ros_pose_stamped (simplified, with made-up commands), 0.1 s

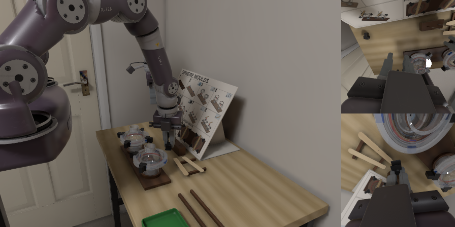R 462 12 77, 9 11 -99, -82 57 -1, 11. L 473 206 182, 0 0 -100, -30 -95 0, 28. Base. Camera 161 -704 483, 37 86 -35, 92 -40 -1
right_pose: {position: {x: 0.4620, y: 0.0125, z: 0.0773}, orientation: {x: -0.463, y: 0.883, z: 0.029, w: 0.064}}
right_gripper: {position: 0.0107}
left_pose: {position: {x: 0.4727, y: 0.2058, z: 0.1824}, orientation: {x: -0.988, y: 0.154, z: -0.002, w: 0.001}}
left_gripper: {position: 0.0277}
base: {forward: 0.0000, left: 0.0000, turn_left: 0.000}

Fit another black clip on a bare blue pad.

right_pose: {position: {x: 0.4365, y: 0.0211, z: 0.0756}, orientation: {x: -0.400, y: 0.914, z: 0.028, w: 0.064}}
right_gripper: {position: 0.0000}
left_pose: {position: {x: 0.4730, y: 0.2058, z: 0.1823}, orientation: {x: -0.988, y: 0.154, z: -0.002, w: 0.001}}
base: {forward: 0.0000, left: 0.0001, turn_left: 0.000}
